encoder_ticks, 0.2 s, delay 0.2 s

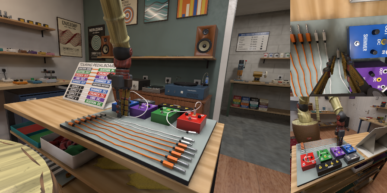R joints -24 39 11 92 0 38 113, 608 257 34, 0 0 -100, 100 2 0, 23. Torso joints 254. Camera 120 -207 253, 81 55 -20, 57 -82 4
1776,2493,2174,3092,2049,2480,3329,23,254

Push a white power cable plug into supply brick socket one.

1775,2500,2176,3088,2047,2472,3334,0,254
